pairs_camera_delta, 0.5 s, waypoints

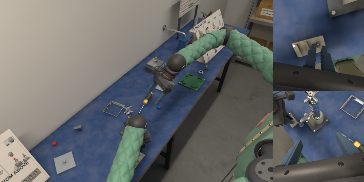R 87 28 1061, -49 78 39, -41 -61 68, 80. L 10 296 1032, 3 73 68, 91 -31 28, 12. Base. Camera 965, -3 -73 -68

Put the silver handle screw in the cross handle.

R: position x=+0 y=+0 z=+0 | L: position x=+1 y=+7 z=+7
